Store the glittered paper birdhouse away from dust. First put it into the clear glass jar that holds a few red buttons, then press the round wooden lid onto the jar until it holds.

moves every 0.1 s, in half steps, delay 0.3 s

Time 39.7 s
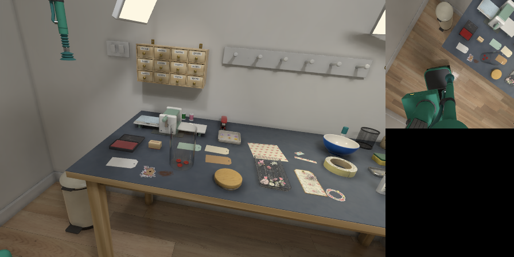C524 R428518374500600500582500558040e424443278

hold
R506510504
R515528511
R525552521
R534570528
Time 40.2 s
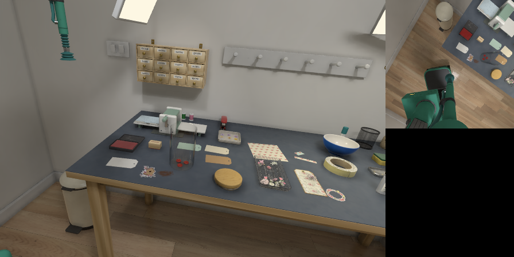C524 R428518374500600500582500558040e424443278

R540580532
R541584536
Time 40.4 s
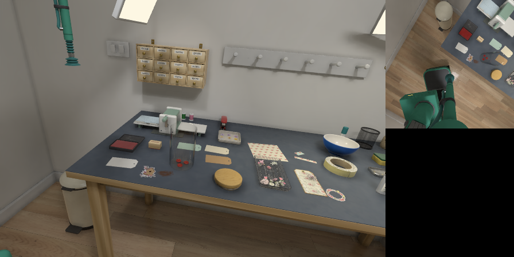C524 R430522376500600500582500558040e424443279

R543584535
R542584533
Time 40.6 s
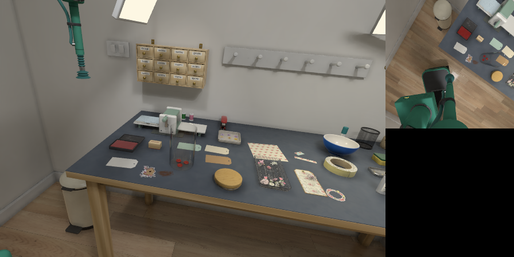C524 R434531379500600499582501558040e425444283

R542584533
R543584535
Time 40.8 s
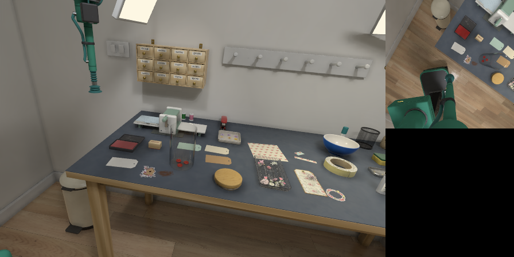C524 R439541383499600499582501558040e426445289

R541584534
R541584534
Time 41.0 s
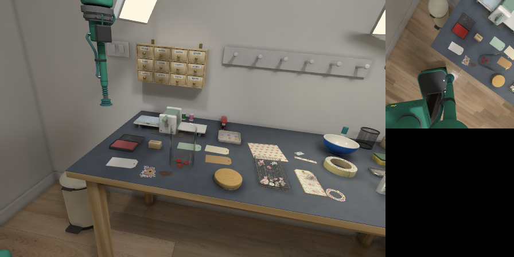C524 R444550387499600499582501558040e428447294

R542584533
R542584533
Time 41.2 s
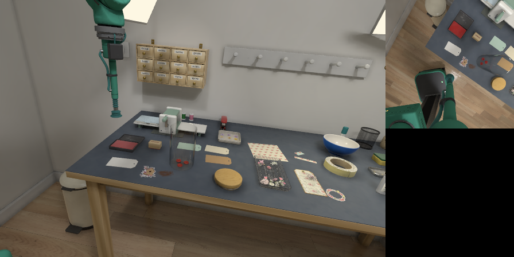C524 R449560391499600499582501558040e430450301

R541584534
R542582533
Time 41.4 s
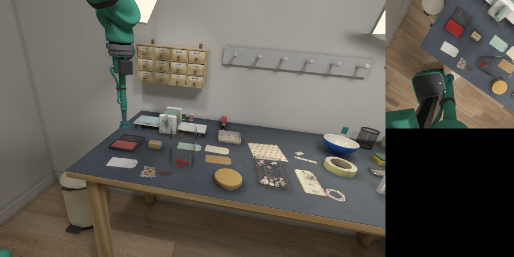C524 R453569394499600499582501558040e433453307

R537574529
R531562525
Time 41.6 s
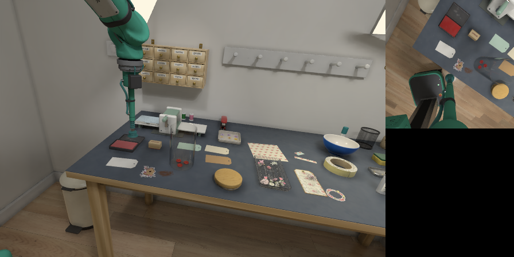C524 R458579398499600499582501558040e436458314

R524546519
R518532513
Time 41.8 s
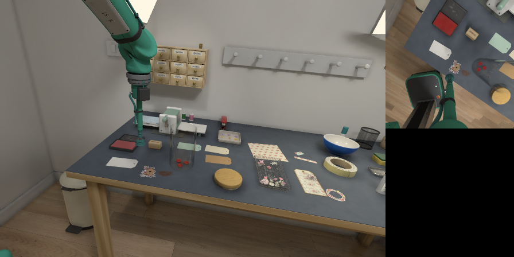C524 R463588402499600499582501558040e439463321

R509518507
hold
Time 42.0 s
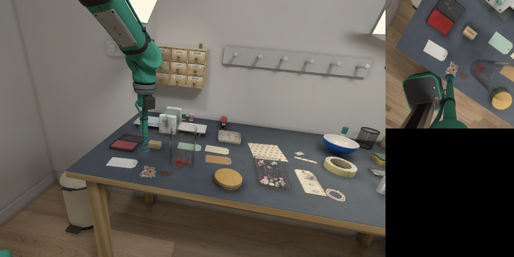C524 R466594404499600499582501558040e442467325

hold
R499498498
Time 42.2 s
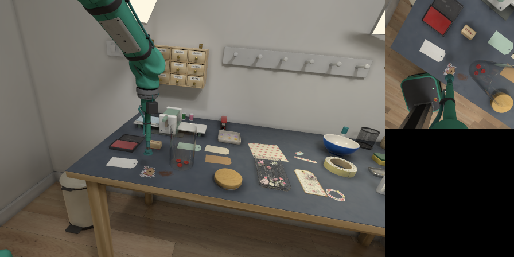C524 R468598405500600499582501558040e443469328

hold
hold
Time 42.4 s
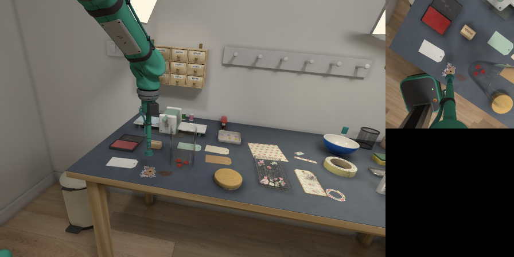C524 R468598406500600500582500558040e443470328

R499496498
hold
hold
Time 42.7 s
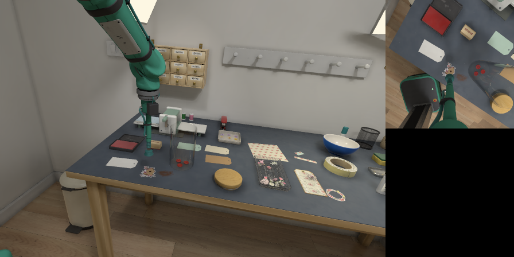C524 R468598406500600500582500558040e443470328

R500502500
R500516500
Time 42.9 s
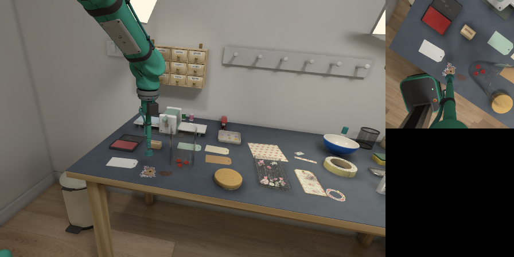C524 R468598406500600500582500558040e443470328

R499534498
R497554499
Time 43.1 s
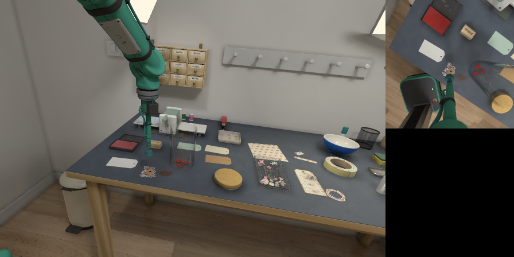C524 R468598406500600500582500558040e443470328

R497564499500500500460
R499560498
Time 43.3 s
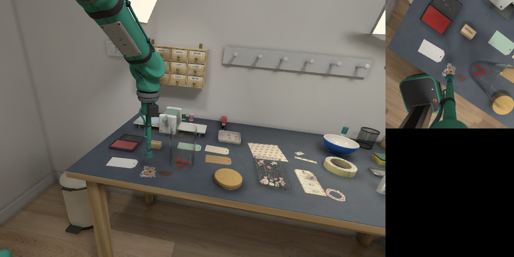C524 R468601406500600500582500558040e443470329

R499548498
R500534500
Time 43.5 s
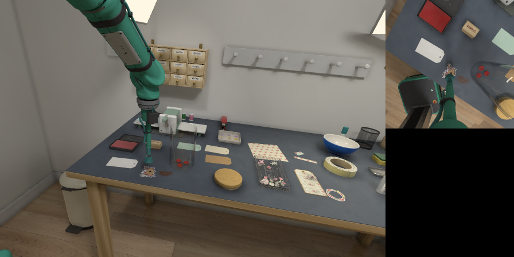C524 R468607406500600500582500558040e444473331

R500524500
R500510500
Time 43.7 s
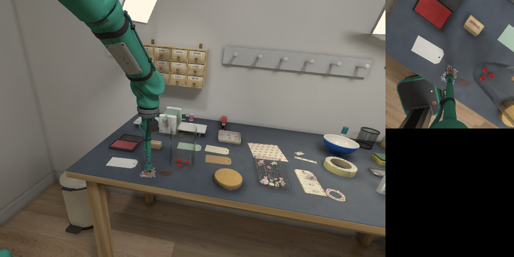C524 R468614406500600499582501558040e445476334

hold
hold
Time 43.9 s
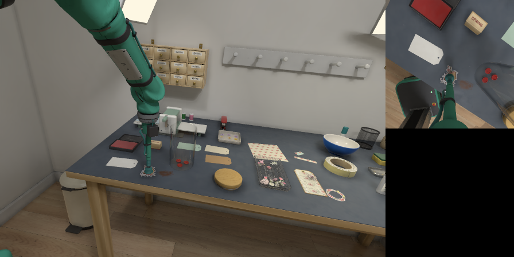C524 R468617406500600499582501558000e445479335

R499478498
R501452497
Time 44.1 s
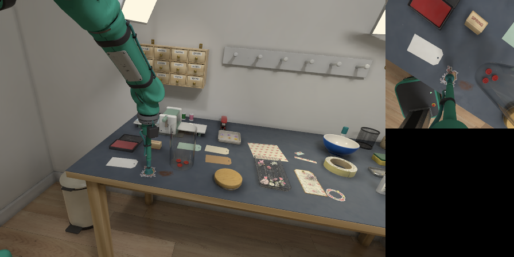C524 R468618406500600500582500558000e446479336

R503420501
R505402502
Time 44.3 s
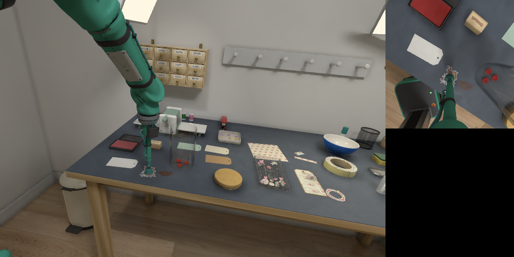C524 R468618405500600500582500558000e446479336

R506390504
R507390502
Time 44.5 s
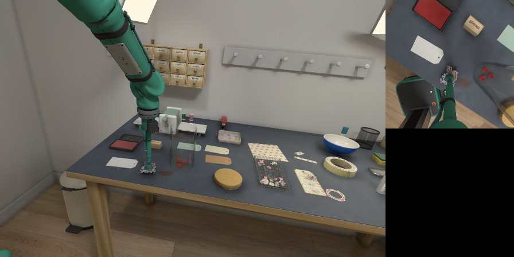C524 R468611406500600500582500558000e445476334

R508390503
R511390507
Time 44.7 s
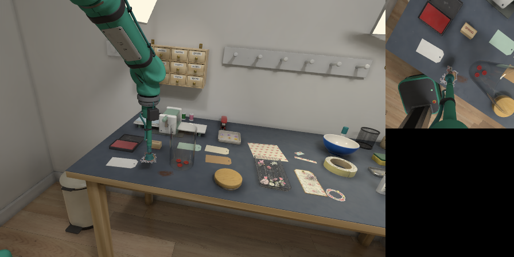C524 R468599406500600501582500558000e444472330

R527400513
R548416525
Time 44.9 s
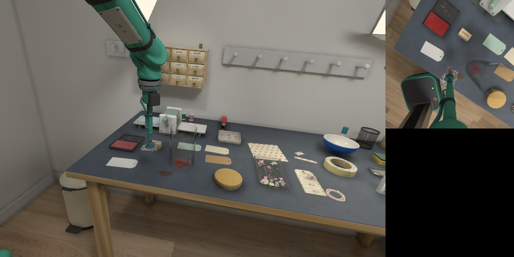C524 R469587406500600501582500558000e443467326

R572458537
R588496546
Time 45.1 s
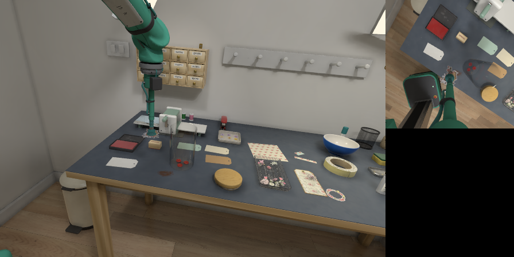C524 R471576407500600501582500558000e442464323

R585516543
R571516535
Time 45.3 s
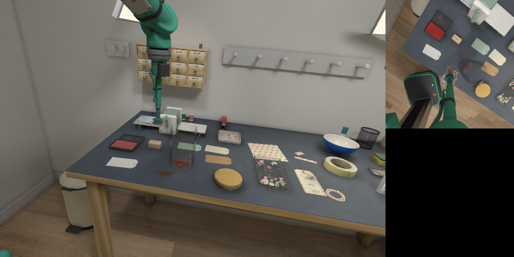C524 R477567410500600500582500558000e444464323

R550512526
R532508518
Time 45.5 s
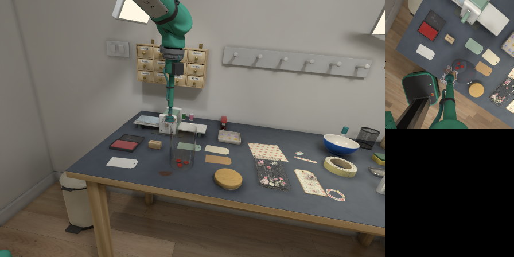C524 R487569415499600499582501558000e449469328

R515504507
R505500502
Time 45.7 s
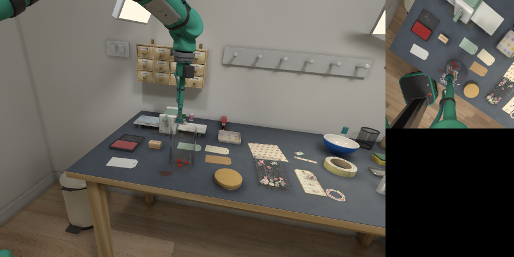C524 R494570419499600499582501558000e454474333

hold
hold
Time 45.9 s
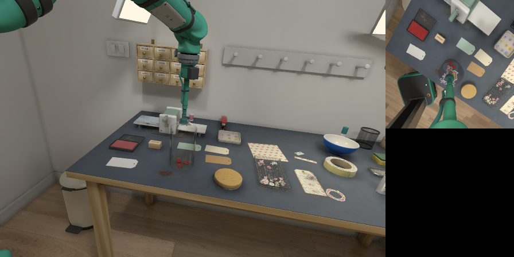C524 R497571420499600499582501558000e456478335

hold
R498518501
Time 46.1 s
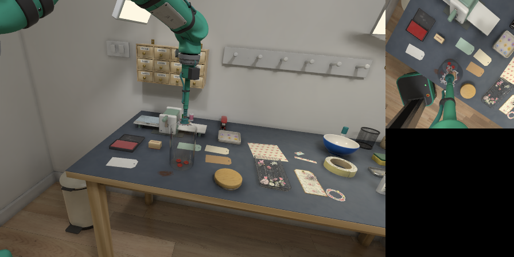C524 R498571420500600500582500558000e457478335

R498542501
R499562498
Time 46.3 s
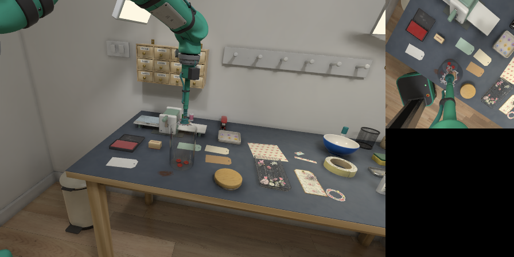C524 R498571420500600500582500558000e457478335

R500570500502500499500
R500580500
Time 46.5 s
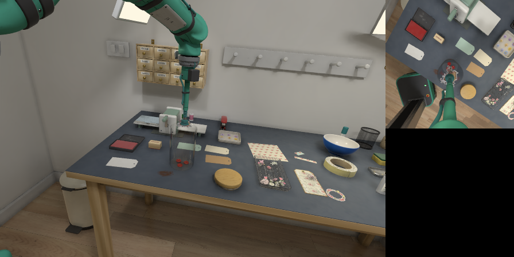C524 R498574420500600500582500558000e457478335

R497588499
R499590498
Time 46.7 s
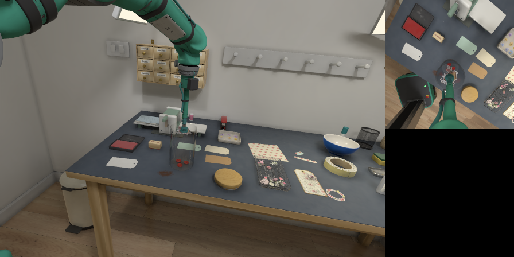C524 R498582420500600499582501558000e457480337

R500586500
R500576500
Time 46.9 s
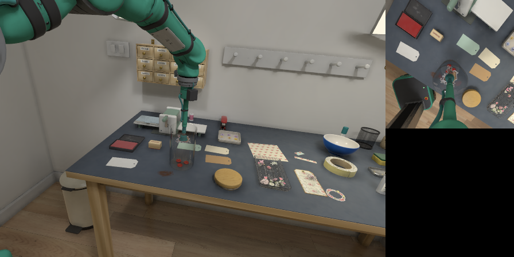C524 R498591420500600500582500558000e458483338

R498564501
R500544500
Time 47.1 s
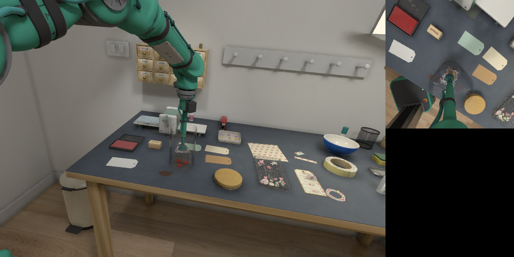C524 R498601420500600500582500558000e459487340

R499530498500500500530
R500512500
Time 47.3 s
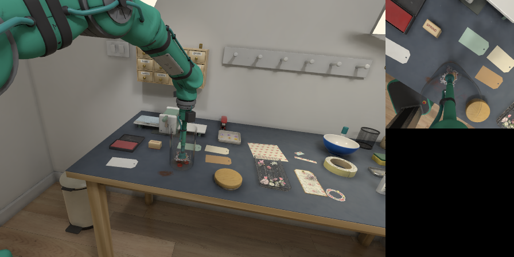C524 R498610420500600500582500558000e460491342

hold
hold
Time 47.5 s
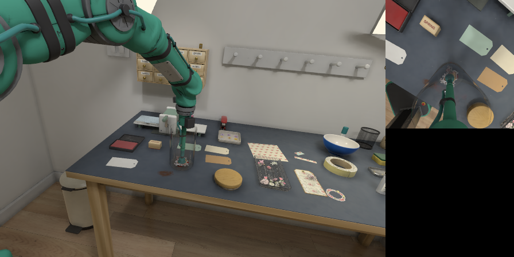C524 R498614420500600500582500558000e460493343

R499498498
hold
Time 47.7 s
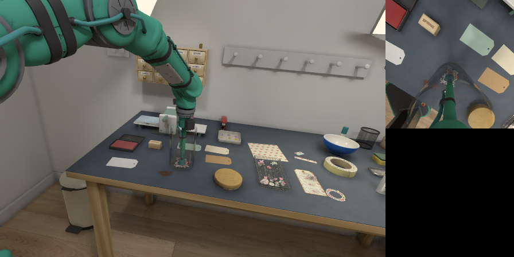C524 R498615421500600500582500558040e461494344

hold
hold
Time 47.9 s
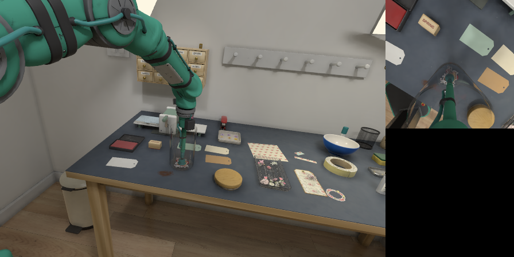C524 R498616421500600500582500558040e461494344

R499474498
R499448498
R500420500
R499406498
